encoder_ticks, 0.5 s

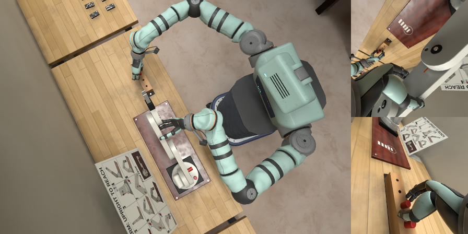R joints 71 76 -52 79 127 -68 -18, 624 -340 856, 0 0 -100, 66 75 0, 32, tips 13 17 104, 18 62 105, 4 62 105. L joints 112 44 -62 105 77 -95 -35, 619 4 1115, 99 15 0, -10 62 78, 57, tips 13 -4 105, 17 -73 105, 4 -74 105. Torso joints 142. Base. Camera 591 94 2055, -5 -14 -99, -94 34 0
2858,2912,1458,2942,3494,1271,1848,32,13,17,104,18,62,105,4,62,105,3323,2551,1341,3244,2919,963,1652,57,13,-4,105,17,-73,105,4,-74,105,142,0,0,2048

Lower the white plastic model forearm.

2859,2912,1458,2943,3494,1271,1849,33,13,17,104,18,61,105,4,62,105,3340,2531,1318,3223,2949,931,1630,42,15,-40,97,17,-49,102,4,-61,103,142,0,0,2048
